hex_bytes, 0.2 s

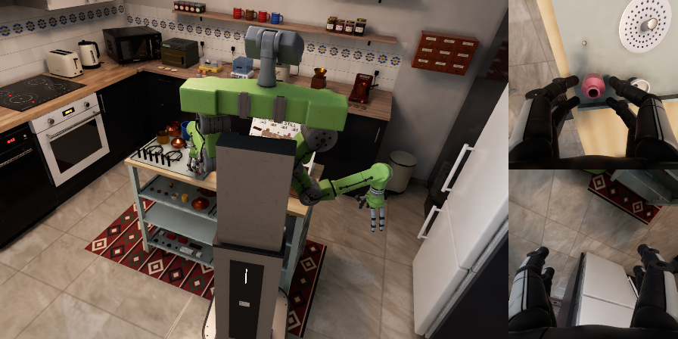R 592 985 1068, 10 99 1, -10 0 99, 126, tips 18 -74 147, 18 74 147, -18 74 147, -18 -74 147. L -261 1061 1493, 0 100 0, 50 0 86, 42, tips 18 29 147, 18 -29 147, -18 -29 147, -18 29 147. Base. Camera 1109, 3 58 82, 100 -6 0

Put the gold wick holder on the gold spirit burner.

8008008008008008000008008008008008008008008008008008008008007FF895800800800AB6800800800800800800800800800800800800800800800
